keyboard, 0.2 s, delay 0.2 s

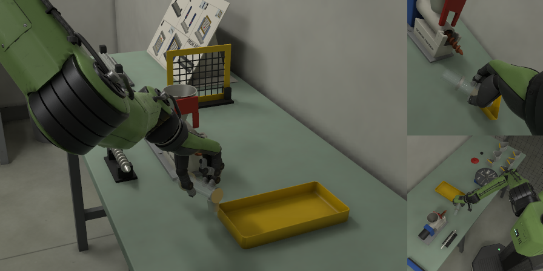R 2 546 875, 13 99 -6, 76 -6 65, 24, tips 16 25 124, 24 64 125, 7 64 125, -10 43 56. Camera 615, 1 45 90, 100 -1 0

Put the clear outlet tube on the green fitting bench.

> a9 f6 w1 k1 q3 x15
